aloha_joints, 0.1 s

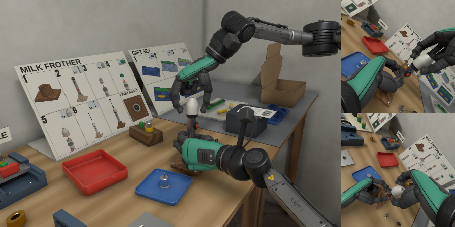R joints 83 27 -76 101 53 -73 46, 531 31 169, 0 0 -100, 89 46 0, 42, tips 15 18 125, 23 75 125, 6 76 125, -10 40 66, -21 40 59. L joints 4 21 -33 112 -44 -29 144, 527 36 89, 63 -76 -17, -77 -64 0, 16, tips 15 -32 124, 25 -63 125, 7 -63 125, -10 -42 56, -22 -41 51. Torso joints 239. Base. Camera 196 570 383, 56 -75 -34, -81 -59 -2
[0.071, 0.371, -0.574, 1.952, -0.768, -0.502, 2.517, 0.16, 0.015, -0.032, 0.124, 0.025, -0.063, 0.125, 0.007, -0.063, 0.125, -0.010, -0.042, 0.056, -0.022, -0.041, 0.051, 1.451, 0.472, -1.327, 1.760, 0.924, -1.268, 0.801, 0.44, 0.015, 0.018, 0.125, 0.023, 0.075, 0.125, 0.006, 0.076, 0.125, -0.010, 0.040, 0.066, -0.021, 0.040, 0.059, 0.239, 0.000, 0.000, 0.000]

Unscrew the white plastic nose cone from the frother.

[0.071, 0.370, -0.574, 1.952, -0.769, -0.502, 2.517, 0.01, 0.019, -0.067, 0.106, 0.021, -0.043, 0.117, 0.005, -0.044, 0.116, -0.010, -0.042, 0.056, -0.021, -0.041, 0.051, 1.457, 0.459, -1.327, 1.754, 0.906, -1.298, 0.844, 0.44, 0.015, 0.018, 0.124, 0.023, 0.075, 0.125, 0.005, 0.076, 0.126, -0.010, 0.041, 0.065, -0.021, 0.039, 0.060, 0.239, 0.000, 0.000, 0.000]
